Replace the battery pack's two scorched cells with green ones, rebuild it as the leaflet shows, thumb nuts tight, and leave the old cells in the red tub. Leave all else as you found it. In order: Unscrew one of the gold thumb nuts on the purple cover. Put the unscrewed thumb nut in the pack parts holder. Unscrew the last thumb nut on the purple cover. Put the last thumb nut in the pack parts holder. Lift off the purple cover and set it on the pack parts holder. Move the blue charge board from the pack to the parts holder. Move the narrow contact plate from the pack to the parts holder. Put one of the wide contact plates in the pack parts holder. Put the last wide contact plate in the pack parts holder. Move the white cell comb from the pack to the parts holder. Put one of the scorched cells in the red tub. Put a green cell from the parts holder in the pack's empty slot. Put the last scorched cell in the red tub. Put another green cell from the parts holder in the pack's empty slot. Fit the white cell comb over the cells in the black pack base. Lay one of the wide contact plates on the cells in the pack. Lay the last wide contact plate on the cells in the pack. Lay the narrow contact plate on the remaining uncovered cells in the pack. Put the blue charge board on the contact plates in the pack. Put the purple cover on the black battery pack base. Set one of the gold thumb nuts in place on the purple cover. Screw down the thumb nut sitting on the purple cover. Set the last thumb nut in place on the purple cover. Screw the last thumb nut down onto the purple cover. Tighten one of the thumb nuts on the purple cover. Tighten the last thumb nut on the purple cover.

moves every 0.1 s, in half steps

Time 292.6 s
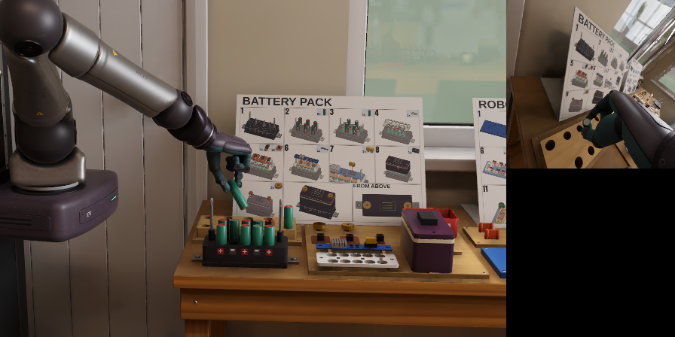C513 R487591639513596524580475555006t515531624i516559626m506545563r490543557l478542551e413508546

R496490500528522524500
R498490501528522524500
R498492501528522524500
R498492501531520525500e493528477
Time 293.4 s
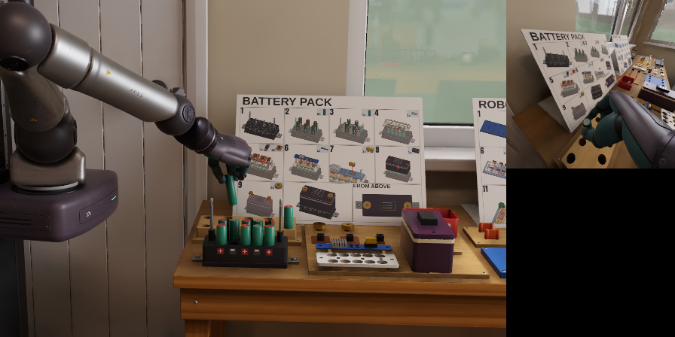C513 R486589640497585553595486527006t515531624i516559626m506545563r490543557l478542551e410513542

R497498499529522525500
R497500499529522525500
R497506499526518522500
R494518502516512515500
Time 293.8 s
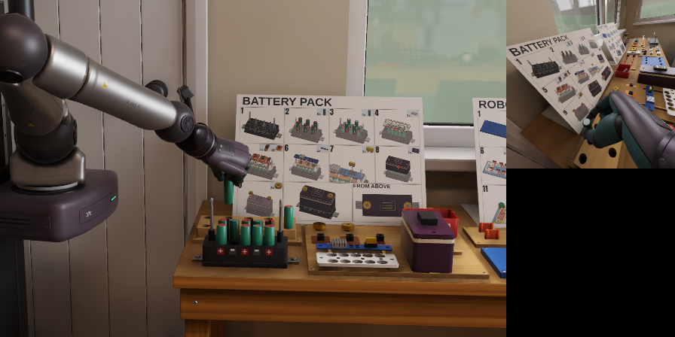C513 R486589640493573568599498512006t515531624i516559626m506545563r490543557l478542551e409517539

R495522504509506507500
hold
R497506503
hold
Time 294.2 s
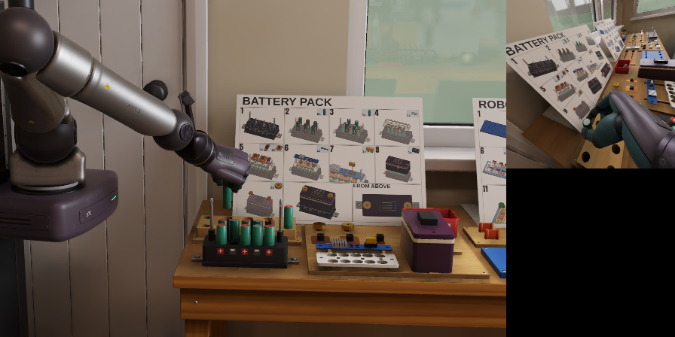C513 R485591641493571570599500510006t515531624i516559626m506545563r490543557l478542551e411515541

hold
hold
R500514500501500497500
R502526499
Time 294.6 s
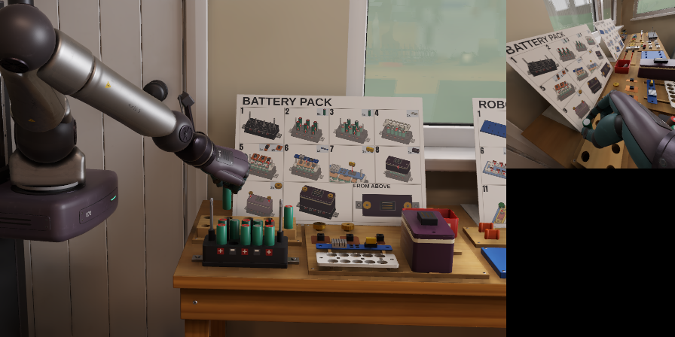C513 R485593640493570571599499510006t515531624i516559626m506545563r490543557l478542551e411514542

R502530499501500497500
R500524500e531454544
R500516500e524464534
R498510501e516476524
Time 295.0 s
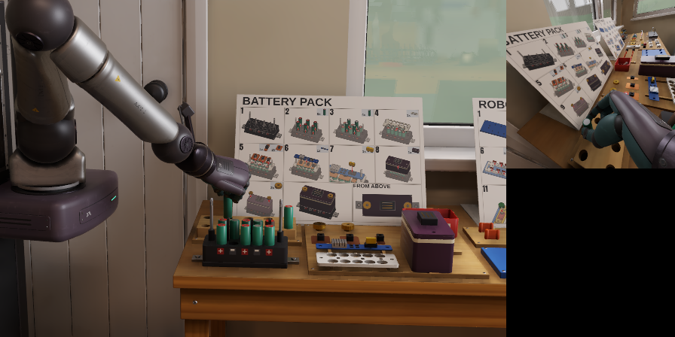C513 R486597641494570571599498511006t515531624i516559626m506545563r490543557l478542551e417507548

R498506501e511490511
R497506499e507494508
Re506496504
hold
